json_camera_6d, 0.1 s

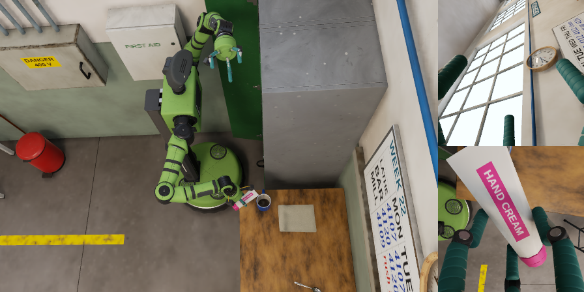R 112 282 1964, 37 46 81, 62 53 -58, 56. L 31 -272 1382, 5 83 -55, 21 53 82, 102. Camera 2159, -12 -39 -91
{"right": {"position": [0.112, 0.282, 1.964], "rotation": [0.697, -0.712, 0.087, 0.616, 0.531, -0.582], "gripper": 0.056}, "left": {"position": [0.031, -0.272, 1.382], "rotation": [-0.976, 0.162, 0.147, 0.212, 0.531, 0.821], "gripper": 0.102}}

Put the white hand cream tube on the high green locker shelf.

{"right": {"position": [0.109, 0.251, 1.934], "rotation": [0.509, -0.852, 0.125, 0.731, 0.351, -0.586], "gripper": 0.030}, "left": {"position": [0.031, -0.272, 1.382], "rotation": [-0.976, 0.162, 0.147, 0.212, 0.531, 0.821], "gripper": 0.102}}
